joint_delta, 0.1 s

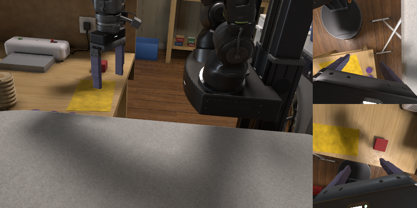R joints -14 23 7 107 -24 61 9, 468 -87 144, 0 0 -100, 43 -90 -1, 105. L joints 5 5 2 116 -23 60 -13, 427 272 156, -1 0 -100, 38 92 0, 107. Torso joints 486. Camera 274 1064 509, 0 -88 -48, -100 -4 7

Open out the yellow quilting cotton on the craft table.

R506533520479481495395500 L493536512487487485423497
